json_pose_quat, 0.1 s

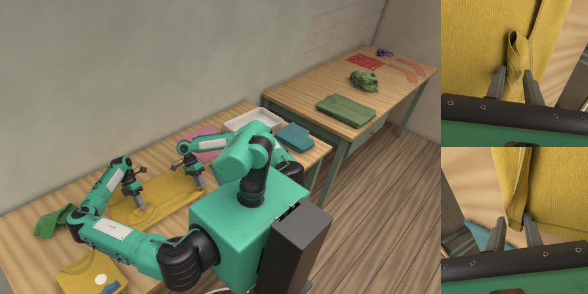R 487 -203 828, -62 -1 -79, 79 1 -62, 28. L 565 84 827, -62 -1 -79, -79 -1 62, 28. Base. Camera -313 540 1946, 54 -57 -62, -69 -72 6
{"right": {"position": [0.487, -0.203, 0.828], "rotation": [0.229, -0.665, -0.672, 0.231], "gripper": 0.028}, "left": {"position": [0.565, 0.084, 0.827], "rotation": [0.231, 0.673, -0.664, -0.229], "gripper": 0.028}, "base": [0.000, 0.000, 0.000]}

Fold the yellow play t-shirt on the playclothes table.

{"right": {"position": [0.495, -0.204, 0.829]}, "left": {"position": [0.573, 0.084, 0.829]}}
